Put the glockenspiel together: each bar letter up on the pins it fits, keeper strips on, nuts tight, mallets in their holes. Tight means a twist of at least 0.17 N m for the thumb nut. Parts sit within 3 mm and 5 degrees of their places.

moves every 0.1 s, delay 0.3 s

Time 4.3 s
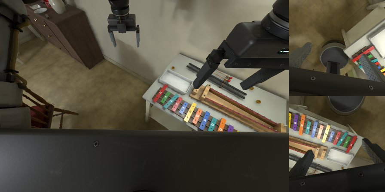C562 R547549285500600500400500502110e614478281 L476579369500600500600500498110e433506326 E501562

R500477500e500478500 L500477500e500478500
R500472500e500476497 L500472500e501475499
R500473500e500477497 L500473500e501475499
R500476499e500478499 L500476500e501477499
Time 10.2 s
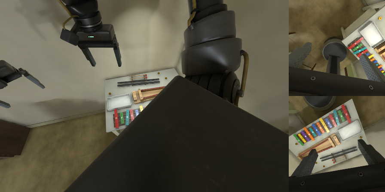C557 R462563328501600500400501505092e520482351 L381580303500600500566500575110e386507242 E451557

R488524506500519500500
R488524507500519500497
R488523506501519501500
R488524506501519501497
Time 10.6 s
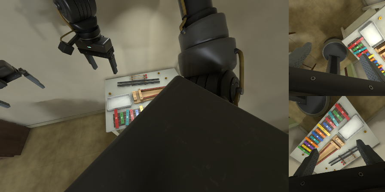C557 R457573330500600500406501533086e514487354 L381580303500600500566500575110e386507242 E451557

R489524506500519500500
R490524505500519500497
R491524504500519500500
R492525502500520500497e487515504
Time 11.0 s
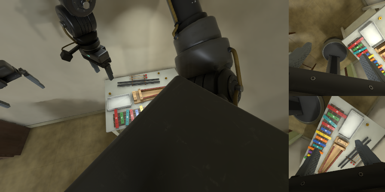C557 R452583333500600500418500557080e507494357 L381580303500600500566500575110e386507242 E451557

R492525501500520500500
R492525500501519501497
R493524499500519501500
R494524497500519500497
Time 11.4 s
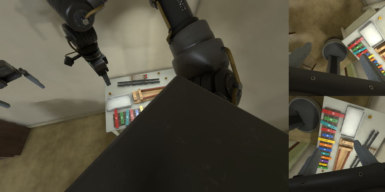C557 R448593334501600500437501578074e501501359 L381580303500600500566500575110e386507242 E451557

R495523496500519500500
R496523495500519500497
R496523496500519501500
R497525496500519500497
